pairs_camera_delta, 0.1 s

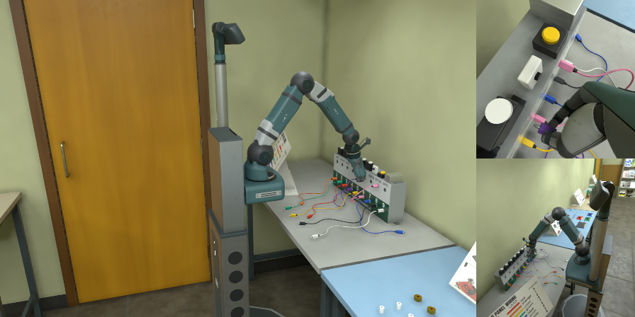R 584 96 1847, 19 51 84, 16 83 -53, 0, tips 16 36 123, 16 56 124, 7 45 63. Base. Camera 812, -3 -95 -30

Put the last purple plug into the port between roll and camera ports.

position x=+6 y=-1 z=+1 rotation rx=+0.1 ry=+0.5 rz=-0.3 thumb thumb_x=+5 thumb_y=+33 thumb_z=-18 index index_x=+7 index_y=-32 index_z=-20 middle middle_x=+0 middle_y=+0 middle_z=+0
